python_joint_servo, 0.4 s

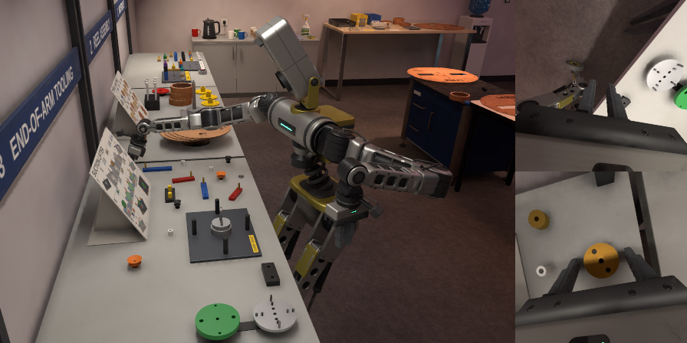R joints 54 52 -40 36 -115 57 -10, 561 -605 17, 44 -12 -89, -27 -96 0, 78. L joints 102 120 -86 128 -86 105 -79, 199 470 187, 0 0 -100, 100 6 0, 20. Torso joints 392. Base. Camera 876 1262 877, -42 -80 -43, -89 45 2
right.servo_j([0.940, 0.899, -0.691, 0.625, -2.001, 1.001, -0.167])
right.gripper.move(0.078)
left.servo_j([1.778, 2.097, -1.500, 2.232, -1.499, 1.830, -1.373])
left.gripper.move(0.020)
torso.move(0.392)
base.move(0.000, 0.000, 0.000)

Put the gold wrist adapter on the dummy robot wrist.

right.servo_j([0.941, 0.898, -0.692, 0.626, -2.002, 1.001, -0.166])
right.gripper.move(0.038)
